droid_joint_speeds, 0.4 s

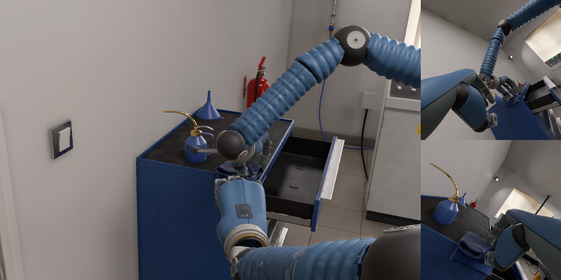R joints 111 -3 29 71 101 100 -33, 734 -311 199, -2 -48 -88, -4 -87 48, 27, tips 27 48 198, 37 101 199, 7 101 199, -22 102 194. L joints 104 51 45 110 -110 33 13, 649 75 247, 32 -70 -64, -27 58 -77, 35, tips 26 -45 198, 37 -105 200, 7 -105 199, -22 -106 194. Torso joints 333. Camera 411 1042 840, 30 -88 -37, -94 -33 4

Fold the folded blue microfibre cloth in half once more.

[0.18, 0.38, 0.17, 0.26, 0.06, -0.35, -0.05, 0.83, 0.000, 0.000, 0.000, 0.000, 0.000, 0.000, 0.000, 0.000, 0.000, 0.000, 0.000, 0.000, 0.00, 0.00, 0.00, 0.00, 0.00, 0.00, 0.00, 0.78, 0.000, 0.000, 0.000, 0.000, 0.000, 0.000, 0.000, 0.000, 0.000, 0.000, 0.000, 0.000, 0.000]
